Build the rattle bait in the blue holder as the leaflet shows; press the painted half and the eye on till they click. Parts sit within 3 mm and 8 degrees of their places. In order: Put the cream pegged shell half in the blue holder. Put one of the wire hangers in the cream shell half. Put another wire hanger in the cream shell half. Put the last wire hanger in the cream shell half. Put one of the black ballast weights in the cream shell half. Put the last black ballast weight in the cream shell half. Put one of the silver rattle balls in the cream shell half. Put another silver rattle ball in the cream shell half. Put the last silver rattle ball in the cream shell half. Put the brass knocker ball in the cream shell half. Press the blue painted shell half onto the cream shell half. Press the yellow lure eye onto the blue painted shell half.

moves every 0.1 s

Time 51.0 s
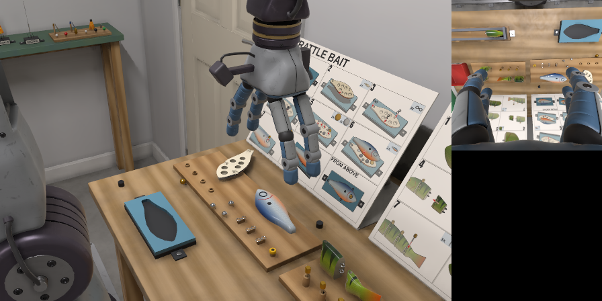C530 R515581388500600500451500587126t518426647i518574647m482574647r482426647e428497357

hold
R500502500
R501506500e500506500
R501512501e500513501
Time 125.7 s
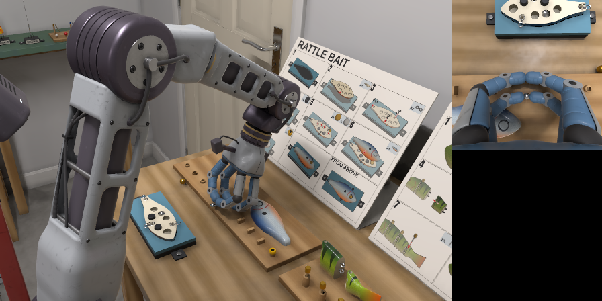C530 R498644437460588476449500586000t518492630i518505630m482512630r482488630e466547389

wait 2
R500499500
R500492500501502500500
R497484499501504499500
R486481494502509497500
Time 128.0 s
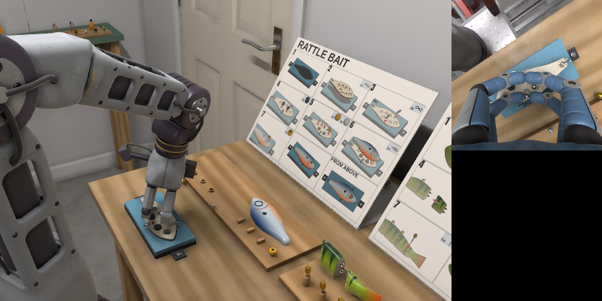C530 R465640426476597500501500600000t518492630i518505630m482511630r482488631e436542351

R499505500
R499505500
R500504500
R500502500
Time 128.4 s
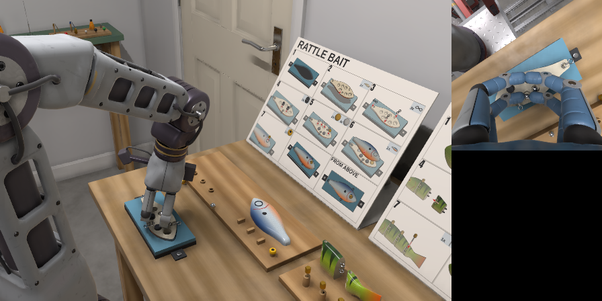C530 R465642426476597500501500600000t518492630i518505630m482511630r482488631e436542352

hold
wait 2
Ri500498499
Rt500498500i500502500m500500499r500501499
Rt500493501i500509501m500504500r500497500
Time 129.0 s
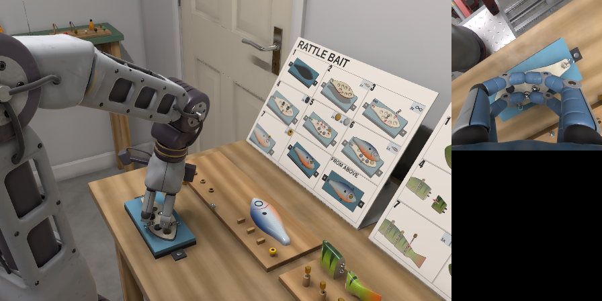C530 R465642426476597500501500600000t518492630i518505630m482512630r482488631e436542352

Rt500490501i500512500m500506500r500494500
Rt500492500i500511500m500506500r500494500
Rm500504500r500496500
hold
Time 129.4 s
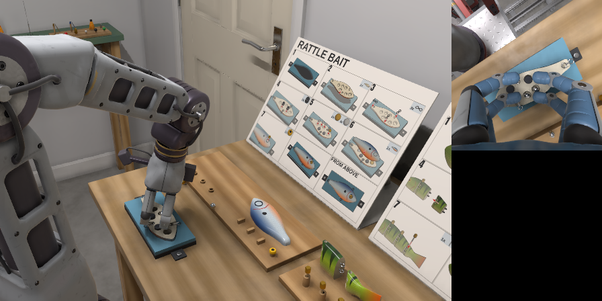C530 R465642426476597500501500600019t518482631i518517630m482518630r482482631e436542352

hold
R501498500
R503491502500501500500
R508486505500503499500
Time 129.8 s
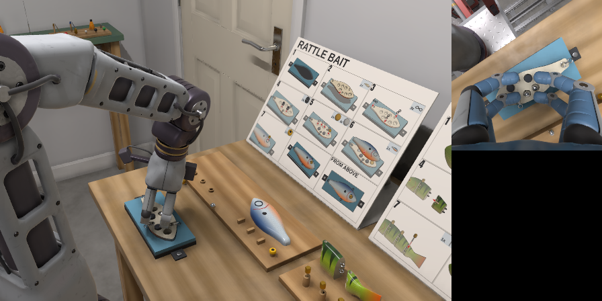C530 R465641426476597501502500600020t518482630i518518630m482518630r482482631e436542352

R519488511500506499500
R529492516500509499500
R536497520500511499500
R537500521500511498500
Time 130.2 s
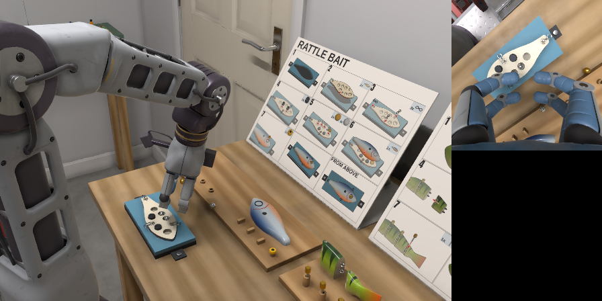C530 R477637432477597503514500599020t518482630i518518630m482518630r482482631e440541359

R533505519499510498500
R525507514500508499500
R514509508500505499500
R505509503500503499500
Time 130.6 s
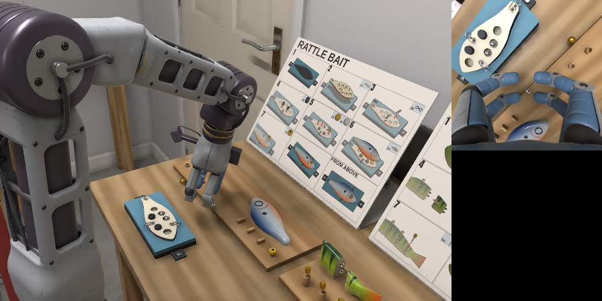C530 R488640439479598505526500597020t518482630i518518630m482518630r482482631e446541368

R500507501
R500504500
hold
hold
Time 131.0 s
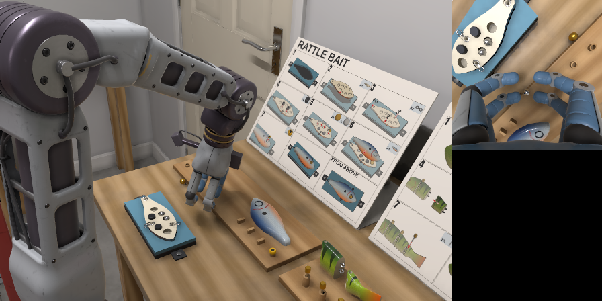C530 R488642439480598505527500596020t518482630i518518630m482518630r482482631e447542368

hold
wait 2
R500504500
R500509500
R500509500
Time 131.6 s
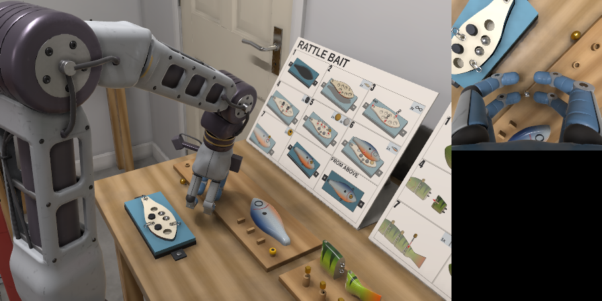C530 R488644439480598505527500596020t518482630i518518630m482518630r482482631e448542369

R500507500
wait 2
R500500500
hold
Rt500503500i500499500m500499500r500502500
Rt500506500i500495500m500495500r500505500
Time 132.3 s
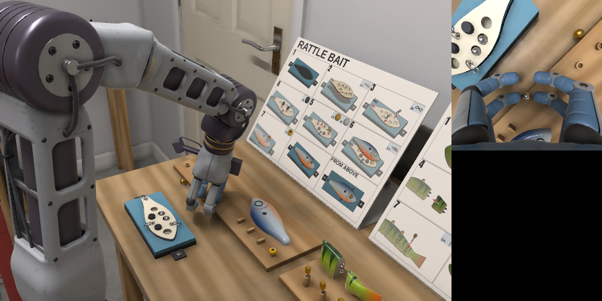C530 R488645439480598506527500596020t518482630i518518630m482518630r482482631e448542370

hold
Rt500504500i500495500m500495500r500505500
Rt500503500i500495500m500495500r500505500
Ri500495500m500495500r500505500
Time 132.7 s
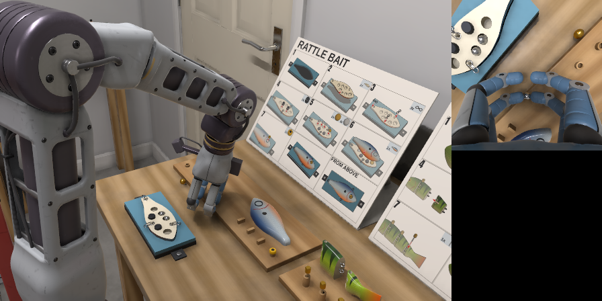C530 R488645439480598506527500596008t518488630i518513630m482513631r482488631e448542370

Rt500503500i500495500m500501500r500500499
Rt500503500i500495500m500501499r500499499
Rt500504500i500495500m500501499
Rt500504500i500496500
